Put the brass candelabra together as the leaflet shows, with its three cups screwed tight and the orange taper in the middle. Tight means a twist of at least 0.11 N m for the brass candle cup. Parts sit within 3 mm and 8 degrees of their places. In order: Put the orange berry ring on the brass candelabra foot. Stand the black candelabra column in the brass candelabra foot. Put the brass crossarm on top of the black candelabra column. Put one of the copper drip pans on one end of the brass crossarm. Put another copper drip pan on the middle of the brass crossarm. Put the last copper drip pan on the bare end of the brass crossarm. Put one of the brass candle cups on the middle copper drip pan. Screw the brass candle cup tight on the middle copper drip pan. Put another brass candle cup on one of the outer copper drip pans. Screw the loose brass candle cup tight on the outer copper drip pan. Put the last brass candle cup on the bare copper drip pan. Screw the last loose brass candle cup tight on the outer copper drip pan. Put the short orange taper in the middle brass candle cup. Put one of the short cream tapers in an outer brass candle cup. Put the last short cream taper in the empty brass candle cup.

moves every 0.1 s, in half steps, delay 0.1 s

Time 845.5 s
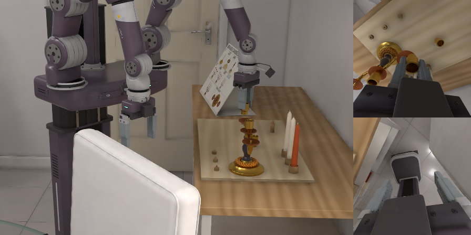C518 R476636613499600500430500428094e453515627 L566632691500600500564500577027e529517702

L496500500500498500500
L497498501
hold
L499498497
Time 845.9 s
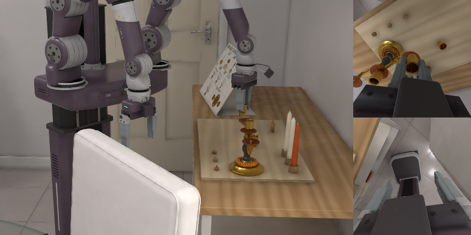C518 R476636614499600500430500428094e453515627 L564633690500600500560500580027e528517702

L507502492
L516504487
L516508485
L510510489
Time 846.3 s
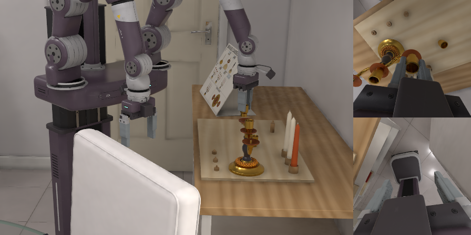C518 R476636613499600500430500428094e453515627 L567634688500600500560500580027e531519700

L504506495
hold
hold
hold
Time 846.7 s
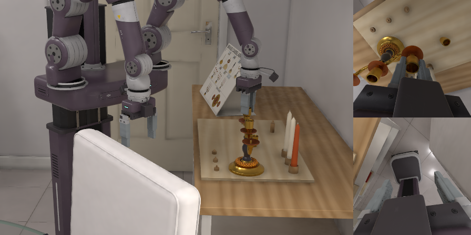C518 R476636613499600500430500428094e452515627 L568635687500600500560500580027e531520699

L497500501
L497502501
L497510503
L497514501
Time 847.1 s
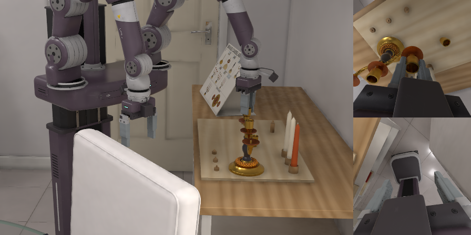C518 R476636613499600500430500428094e453515627 L568636687500600500560500580027e532521699

L496512500
hold
hold
L495502502500550500500
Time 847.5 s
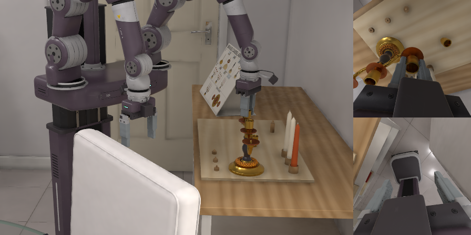C518 R476636613499600500430500428094e453515627 L568638687500600500560500580027e533522699

L495502502500600500500
L495502502500620500500
L495502502500622500500
L495500502500624500500
